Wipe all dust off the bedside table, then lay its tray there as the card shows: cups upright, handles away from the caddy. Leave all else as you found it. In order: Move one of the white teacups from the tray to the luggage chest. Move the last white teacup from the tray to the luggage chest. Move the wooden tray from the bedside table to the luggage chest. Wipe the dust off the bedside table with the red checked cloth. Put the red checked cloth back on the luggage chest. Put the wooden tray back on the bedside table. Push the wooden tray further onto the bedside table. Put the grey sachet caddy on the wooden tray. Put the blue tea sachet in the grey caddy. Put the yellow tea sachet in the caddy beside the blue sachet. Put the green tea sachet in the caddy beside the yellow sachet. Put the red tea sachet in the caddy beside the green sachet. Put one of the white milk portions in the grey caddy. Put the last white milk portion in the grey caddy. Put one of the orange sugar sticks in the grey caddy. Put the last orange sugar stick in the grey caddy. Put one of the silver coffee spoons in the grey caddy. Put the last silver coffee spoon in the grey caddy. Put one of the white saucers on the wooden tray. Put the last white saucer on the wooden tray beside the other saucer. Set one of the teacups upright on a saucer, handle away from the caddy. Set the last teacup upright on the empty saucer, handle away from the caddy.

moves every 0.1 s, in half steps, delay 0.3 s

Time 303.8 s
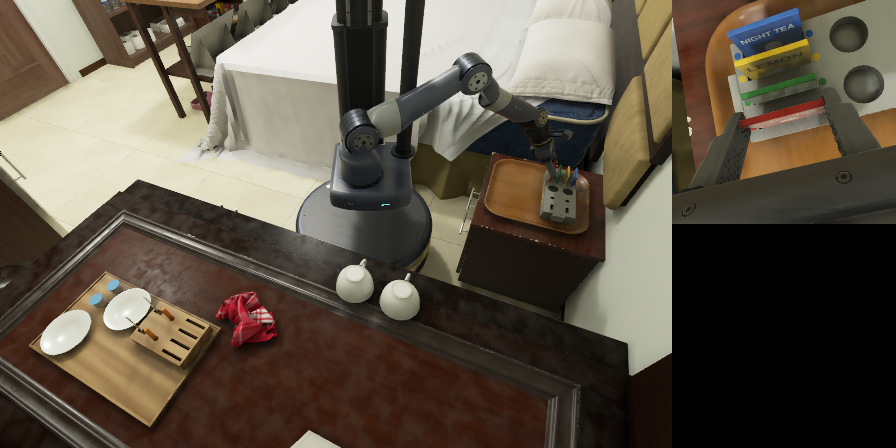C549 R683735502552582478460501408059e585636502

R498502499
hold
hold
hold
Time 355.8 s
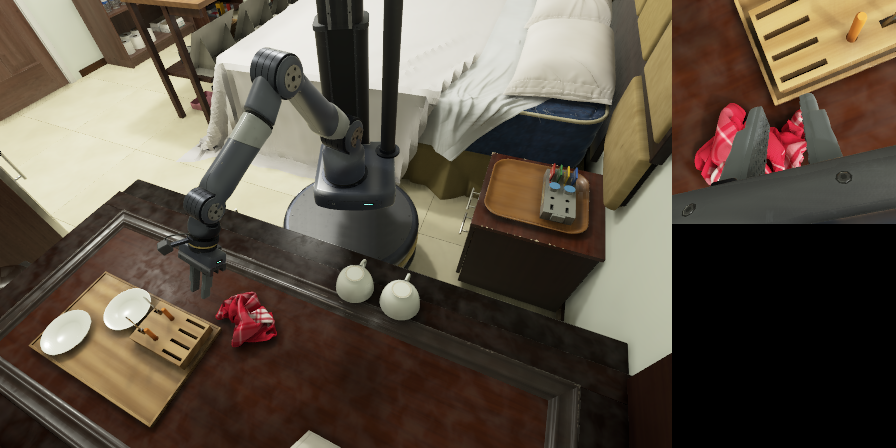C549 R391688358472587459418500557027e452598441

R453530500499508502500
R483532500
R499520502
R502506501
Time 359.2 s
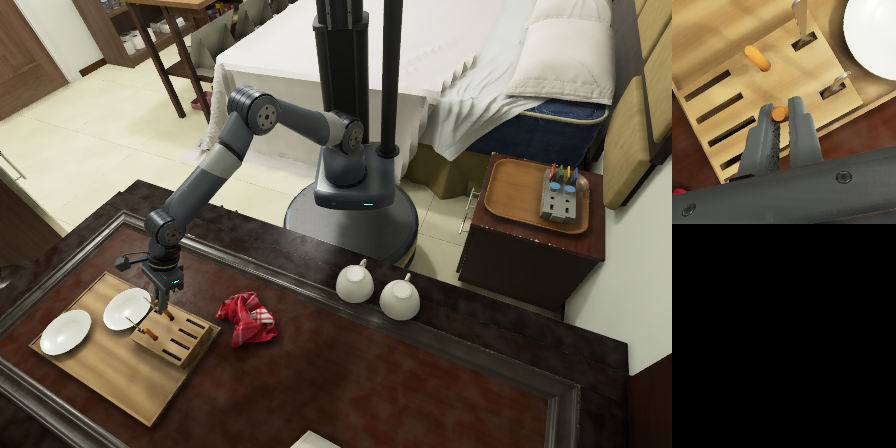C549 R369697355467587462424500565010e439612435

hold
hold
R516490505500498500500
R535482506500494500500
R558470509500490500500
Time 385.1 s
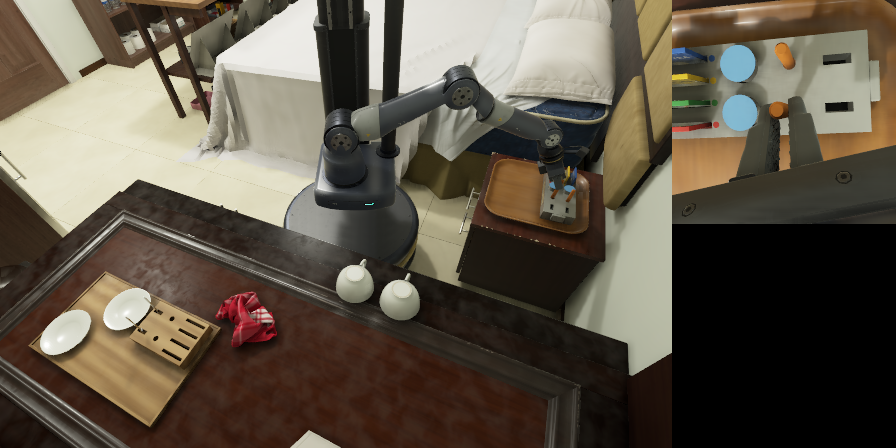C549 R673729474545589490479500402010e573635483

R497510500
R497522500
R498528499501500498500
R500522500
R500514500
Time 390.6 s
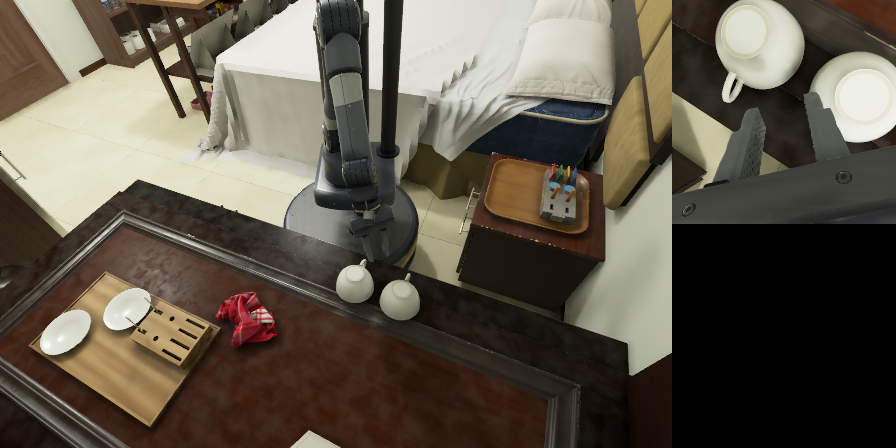C549 R506695383517587454406501467034e490580464

R367484471499520502500
R367486471499522502500
R367490471499522502500
R369490472499522502500
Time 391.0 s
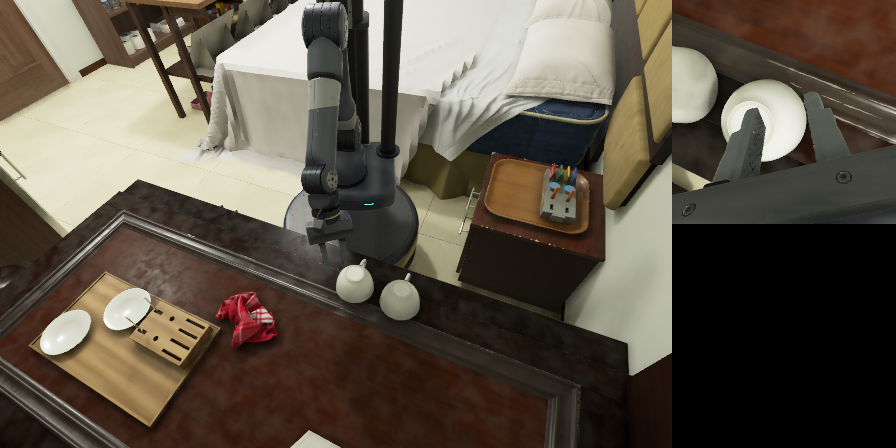C549 R479693375510587452402501482034e483581461

R366486475499522502500
R367486478500520503500
R366488482502520501500
R368490486500520500500
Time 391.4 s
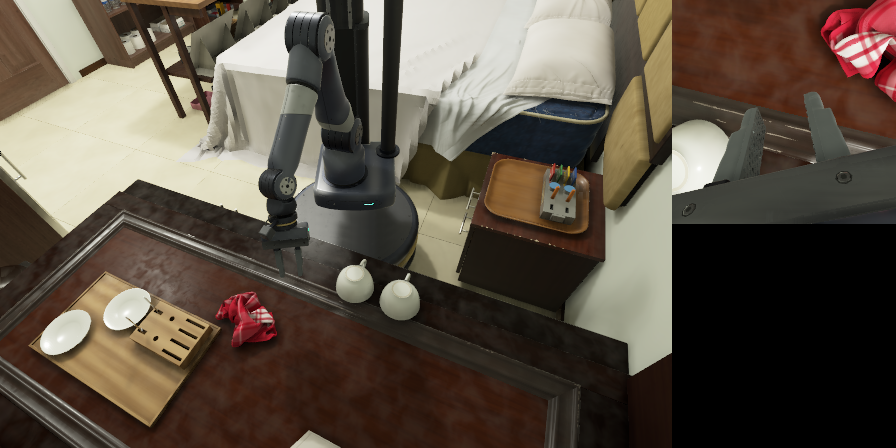C549 R450690369502587451400501498034e474583456

R366488489499522502500
R369488492499522502500
R366486492499520502500
R366486495499520502500
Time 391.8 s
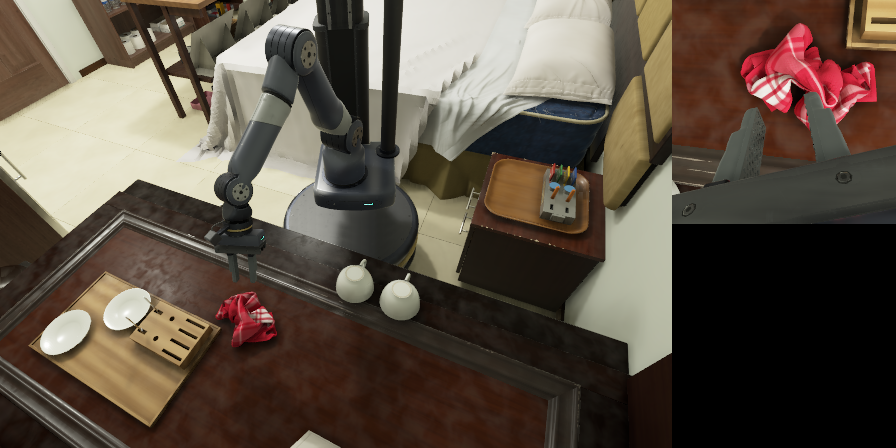C549 R421688365495587451401501512034e463588451

R368484496499520502500
R371484499499520502500
R380488500499520502500
R396502502499516502500
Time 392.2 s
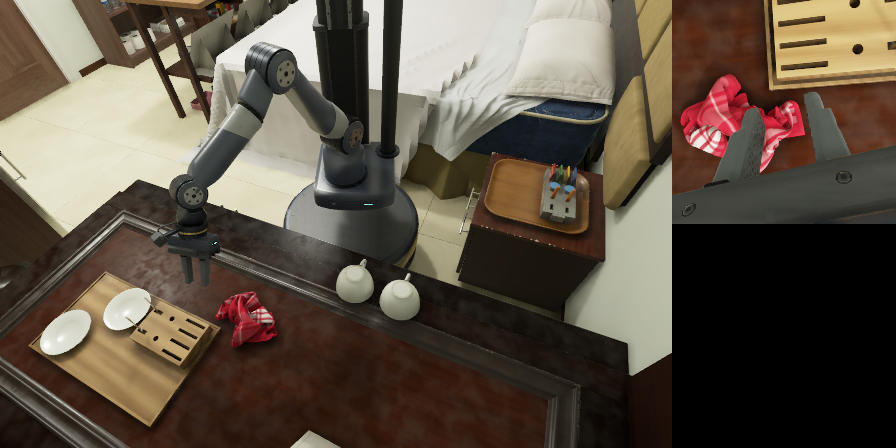C549 R393685363487587452404501527034e451595447

R419518502499512502500
R454528501
R482530501
R497518500
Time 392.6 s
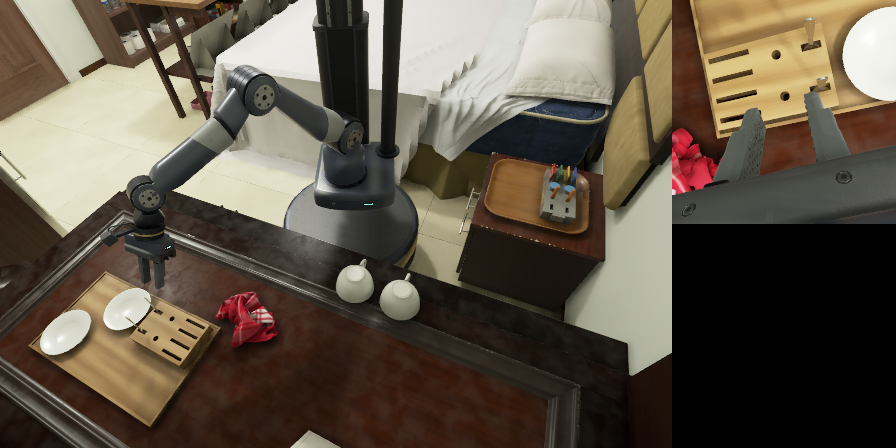C549 R365684363480587454409501541034e436609442

R502504501500502500500
hold
hold
hold
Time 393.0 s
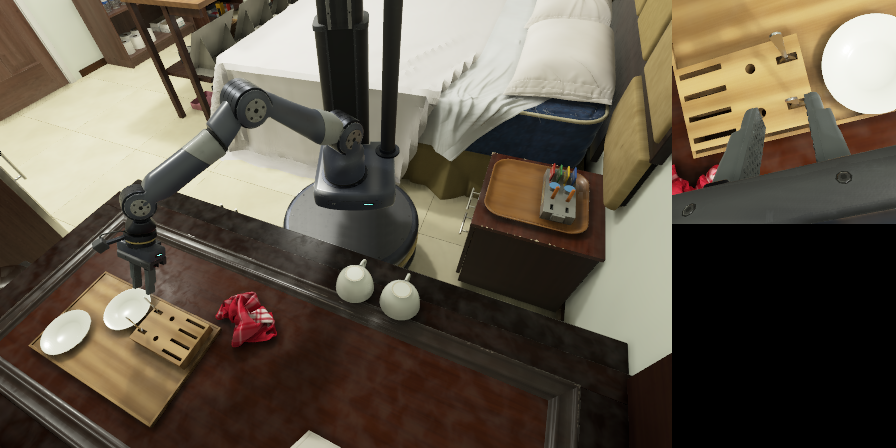C549 R360689362479587455410500543034e434611441

hold
hold
R503498502
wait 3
R492510494
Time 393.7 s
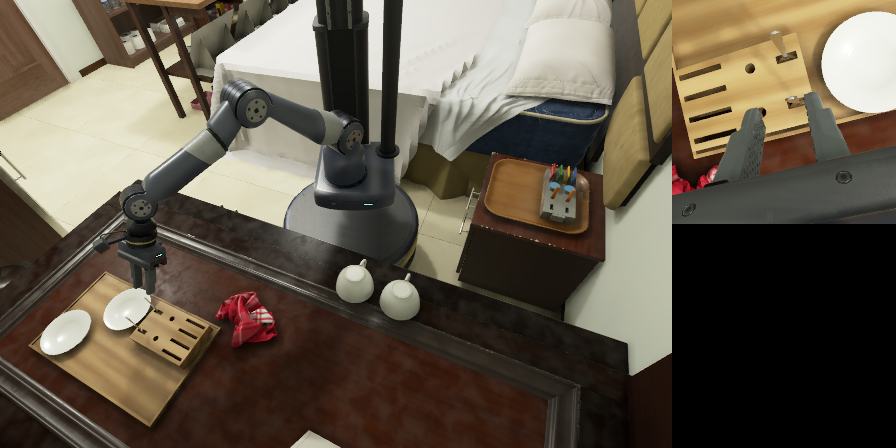C549 R361689363479587455410500543034e434611441

R484524488
R486538489
R491540496500500503500
R496544499
R499542502
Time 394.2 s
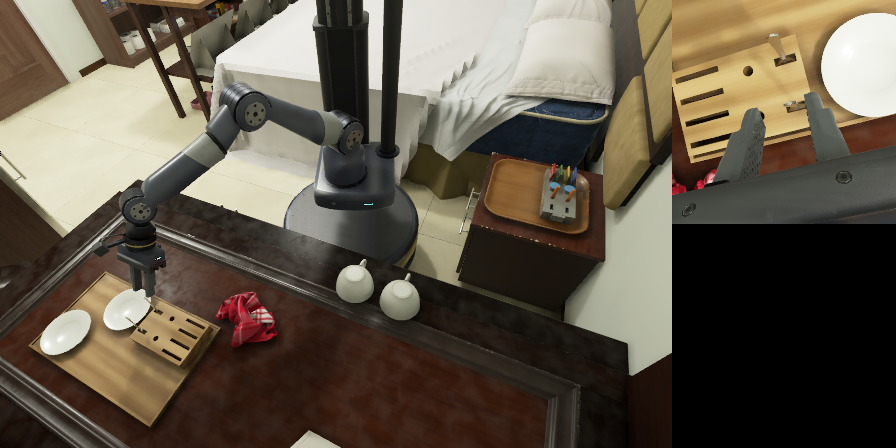C549 R359692361479587455410500543034e432614440

R499540502
R499540502
R500540503
R500530503
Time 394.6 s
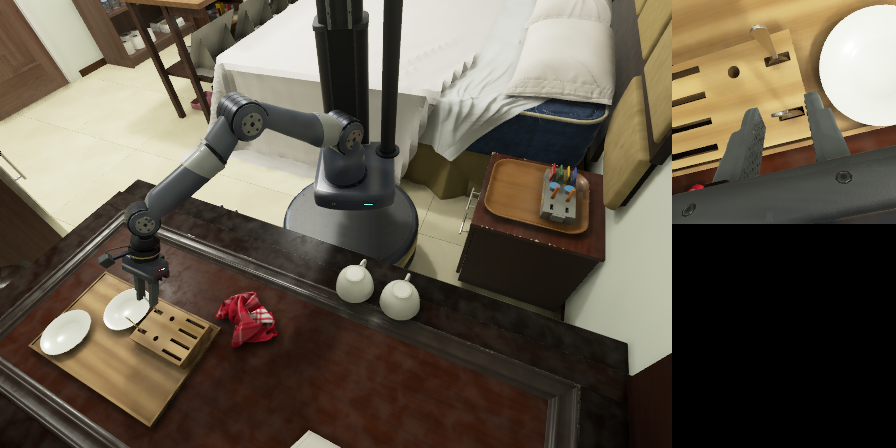C549 R358702360478587455410499543034e429619438

R500518500
R500506500500500500472
R502502501
hold
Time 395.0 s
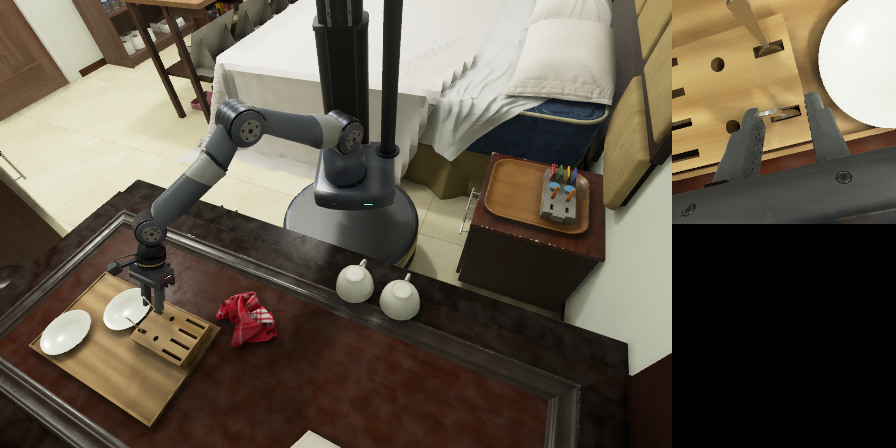C549 R357710361478587455410499543034e428622437

hold
hold
hold
R500494500
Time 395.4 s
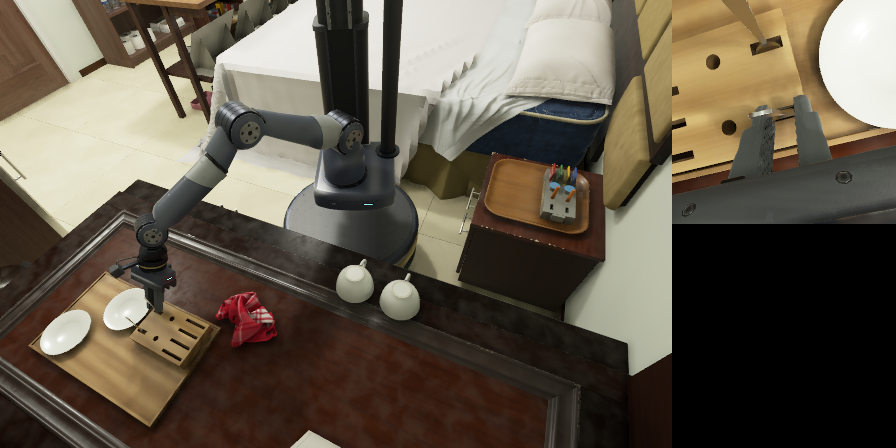C549 R357711361478587455410499543014e428623436

R502482501500500500497
R502464501
R502448504
R504442508498500499506
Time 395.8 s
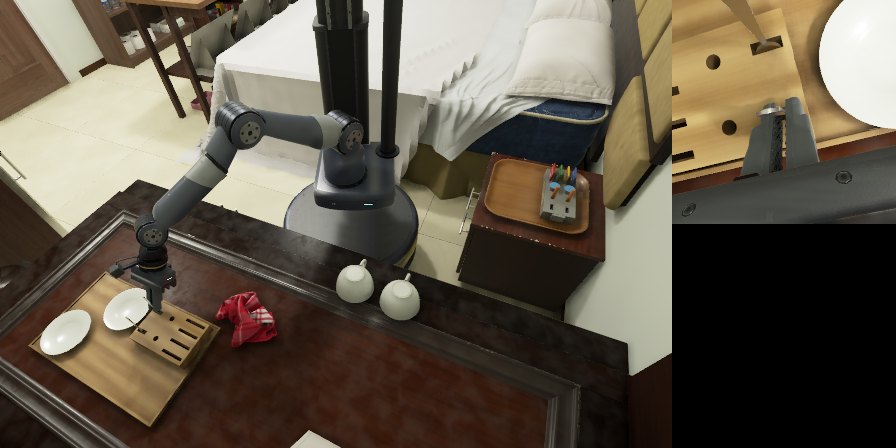C549 R357711361478587455410499543006e428623436

R504448508
R504462508
R504478505
hold
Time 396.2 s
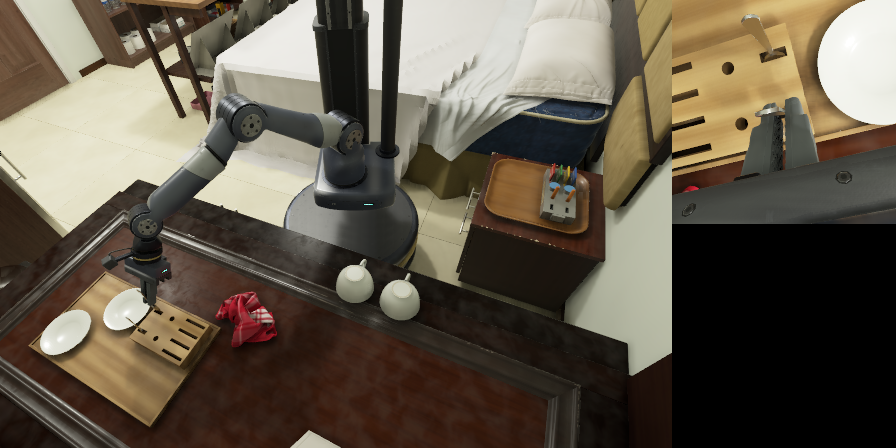C549 R358701361478587455410500543006e430618439

hold
R517494500499496502500
R539490502499494502500
R565482506500492500500
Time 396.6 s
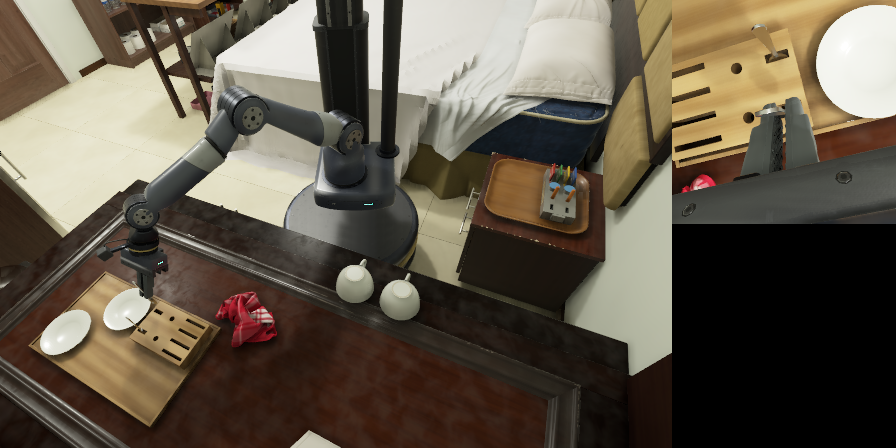C549 R358696362478587455410500543006e431615440

R584478511503490500500
R606474515500486500500
R625472516500482500500
R630474517501482498500
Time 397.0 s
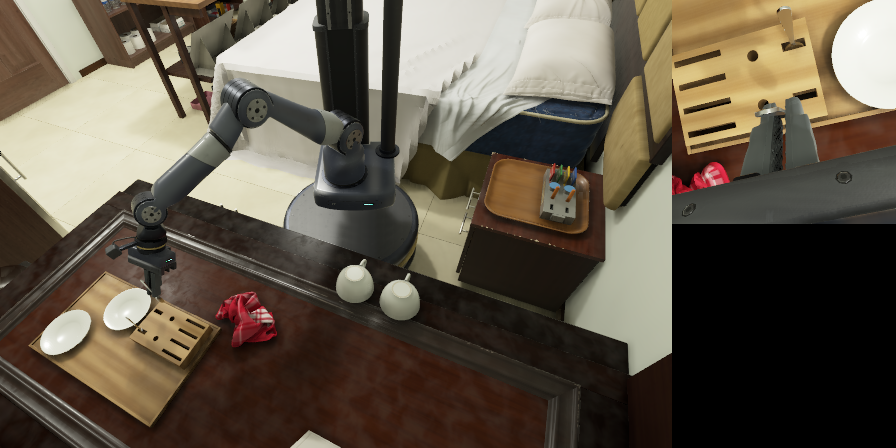C549 R366695363480586454408500540006e436609441

R629478514501482498500
R632482514501482498500
R634486515501482498500
R631490518500482500500
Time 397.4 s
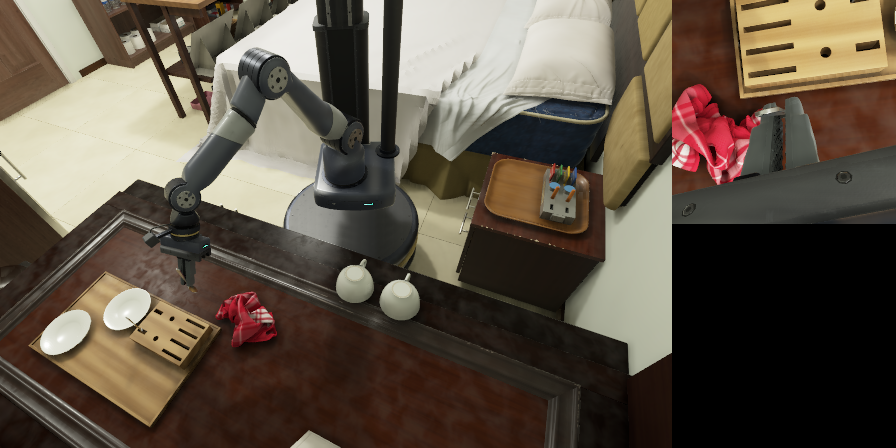C549 R391689366485586452404499529006e450596448

R632492521498480499500
R630494523500480497500
R632494524501482498500
R629496524501482498500
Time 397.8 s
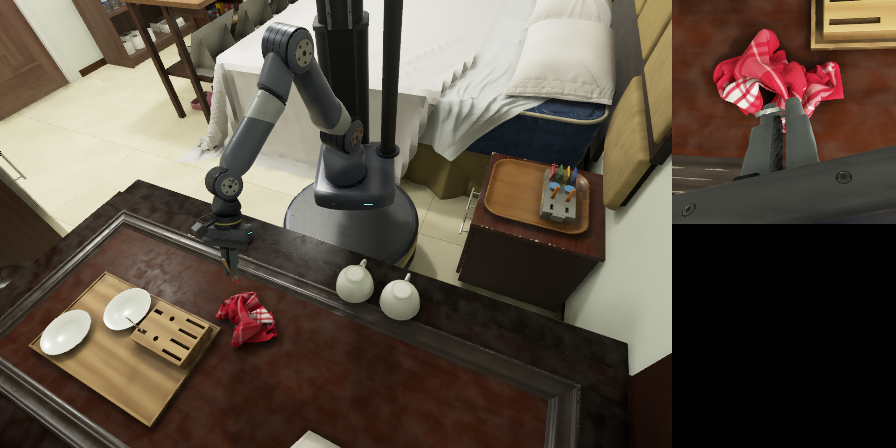C549 R419686370491586451401499516006e464586455

R626498525501480498500
R628498526501480498500
R628498529500482500500
R631500528498482499500
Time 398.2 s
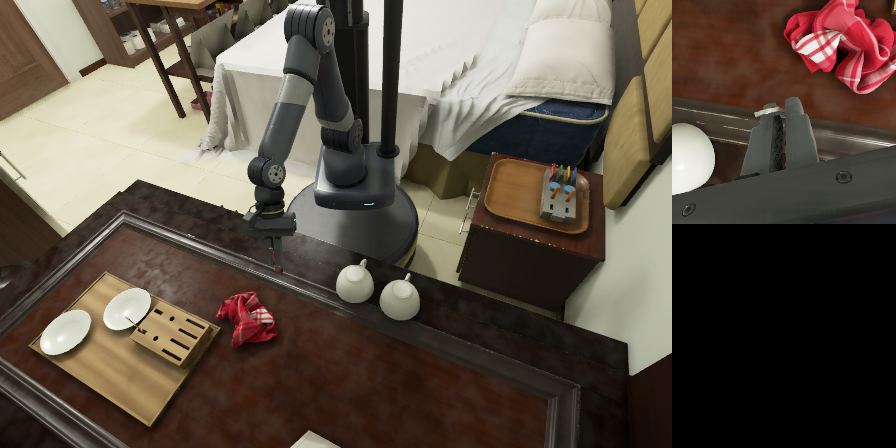C549 R447685376498587450400499502006e476581464

R636504529500480497500
R632506527501480498500
R632506527501480498500
R634508531500480497500
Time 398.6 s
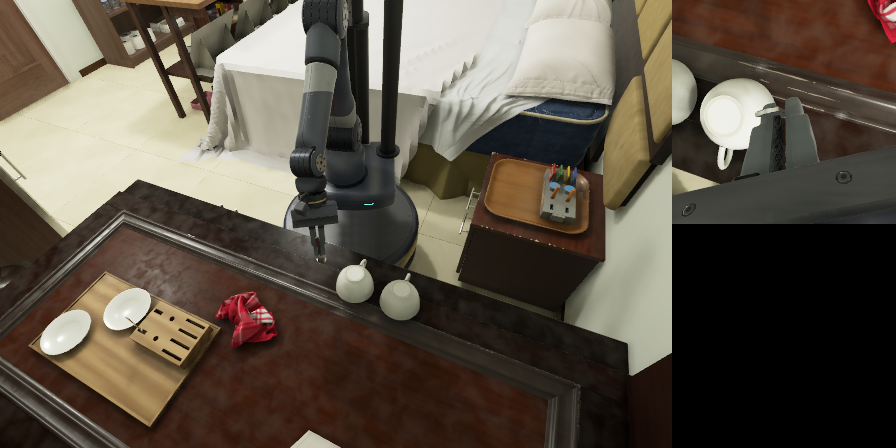C549 R476685382505586450401499489006e485578473

R635512533500482497500
R631516535501482498500
R629516534501480498500
R628516536501480498500
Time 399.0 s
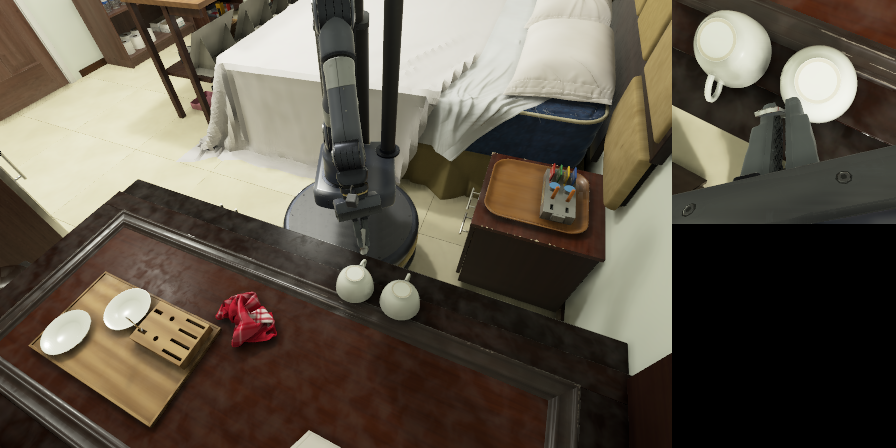C549 R504687389512586451403499475006e489577477

R631516538501482498500
R630516540500482497500
R627516540500480497500
R627520540501480498500
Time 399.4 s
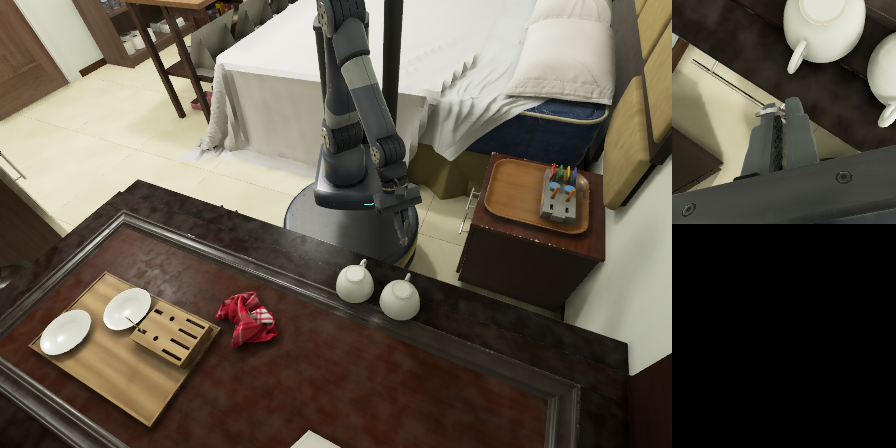C549 R531690397518587454408499462006e494578475

R627522540501482498500
R629522544501482498500
R625522543501482498500
R625526543501480498500
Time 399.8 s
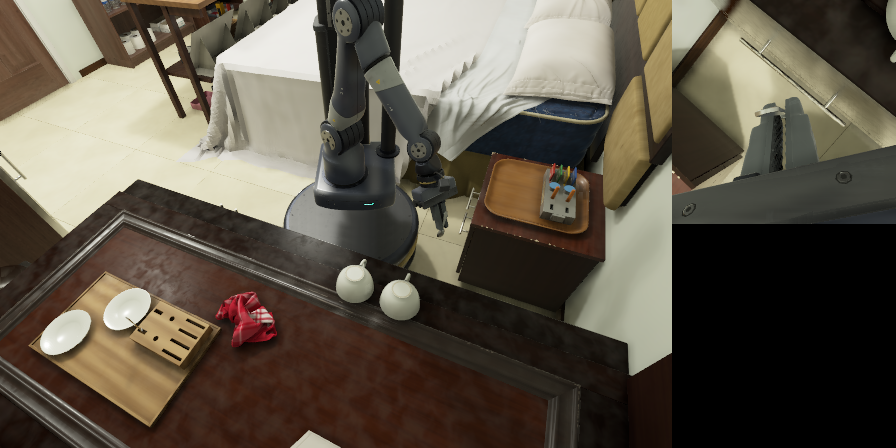C549 R558694406525587457414499449006e505580471

R625528543500480497500
R624528545500482497500
R624526548500482500500
R623528549500482500500
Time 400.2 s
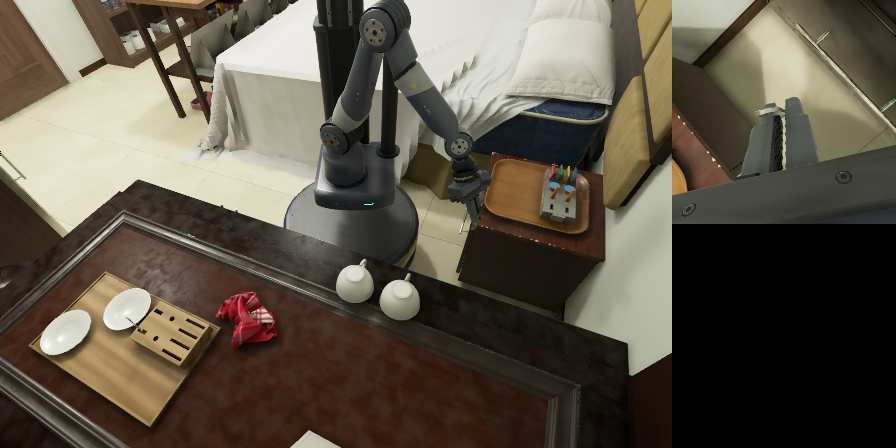C549 R588700417531587462423500437006e524587468

R623528552501482498500
R622526554501482498500
R622524554500480497500
R622524554500480497500
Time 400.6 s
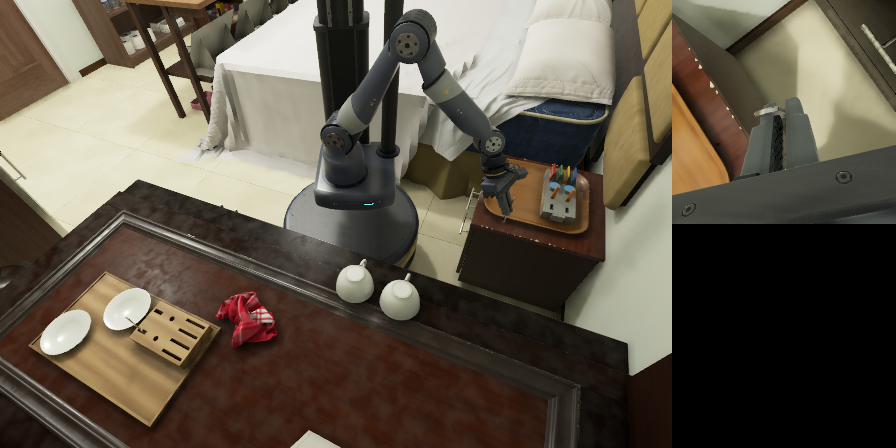C549 R611706427535587465430499428006e537593469

R619524551501482498500
R622526551500482500500
R620528553498482499500
R618526553500482497500
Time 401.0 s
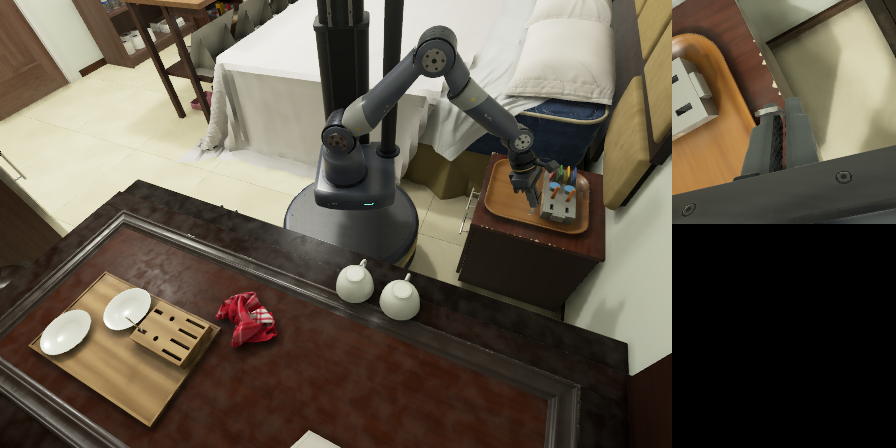C549 R637711439540587471441500419006e552605472

R612524551501484498500
R590530543501486498500
R568538533500490497500
R537540518500494497500
